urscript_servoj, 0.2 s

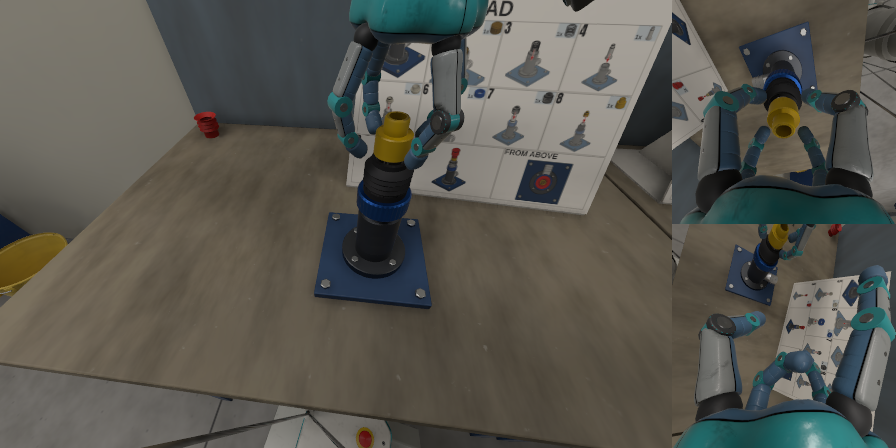R joints 64 83 -63 127 110 -42 64, 398 -181 284, 18 69 -71, 97 -25 0, 56, tips 0 -35 123, 87 0 115, 0 34 123, 17 0 79. L joints 77 26 -69 105 -99 94 -50, 365 28 192, -1 -1 -100, -79 -62 2, 53, tips 0 33 123, 33 0 123, 0 -33 123, -33 0 123. Torso joints 491. Base. Head 16 48. Camera 152 22 302, 64 18 -74, 27 -96 0
servoj([1.1216, 1.4427, -1.1001, 2.2083, 1.9262, -0.7251, 1.1165]) # right
rq_move(142) # right
set_thumb([0.000, -0.035, 0.123]) # right
set_index([0.087, 0.000, 0.115]) # right
set_middle([0.000, 0.034, 0.123]) # right
set_ring([0.017, 0.000, 0.079]) # right
servoj([1.3437, 0.4595, -1.2003, 1.8375, -1.7217, 1.6403, -0.8723]) # left
rq_move(148) # left
set_thumb([0.000, 0.033, 0.123]) # left
set_index([0.033, 0.000, 0.123]) # left
set_middle([0.000, -0.033, 0.123]) # left
set_ring([-0.033, 0.000, 0.123]) # left
set_torso([0.491])
set_base([0.000, 0.000, 0.0000])
set_head([0.2779, 0.8372])

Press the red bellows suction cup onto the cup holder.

servoj([1.1224, 1.4419, -1.1006, 2.2086, 1.9247, -0.7251, 1.1183]) # right
set_thumb([0.000, -0.035, 0.122]) # right
set_ring([0.017, 0.000, 0.080]) # right
servoj([1.3921, 0.5039, -1.1432, 1.8710, -1.6612, 1.6779, -0.8600]) # left
rq_move(147) # left
set_index([0.034, 0.000, 0.123]) # left
set_middle([0.000, -0.034, 0.123]) # left
set_ring([-0.034, 0.000, 0.122]) # left
set_base([0.000, 0.000, -0.0001])
